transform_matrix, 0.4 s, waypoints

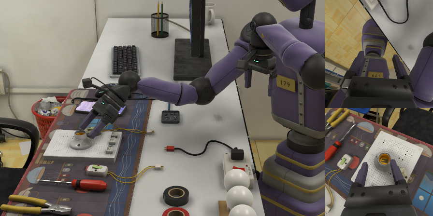R 592 -343 68, 75 -14 -64, -21 -98 -2, 53. L 243 -22 194, -2 0 -100, 0 -100 0, 68. Camera 1357 788 784, -61 -66 -43, -73 68 -1
right matrix: 0.625 -0.206 0.753 0.592 -0.149 -0.978 -0.144 -0.343 0.767 -0.022 -0.642 0.068; gripper: 0.053
left matrix: 1.000 -0.001 -0.021 0.243 -0.001 -1.000 0.001 -0.022 -0.021 -0.001 -1.000 0.194; gripper: 0.068

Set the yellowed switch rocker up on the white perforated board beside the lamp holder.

right matrix: 0.603 -0.222 0.766 0.597 -0.138 -0.975 -0.174 -0.358 0.785 -0.001 -0.619 0.062
left matrix: 1.000 -0.001 -0.019 0.244 -0.001 -1.000 -0.002 -0.022 -0.019 0.002 -1.000 0.193
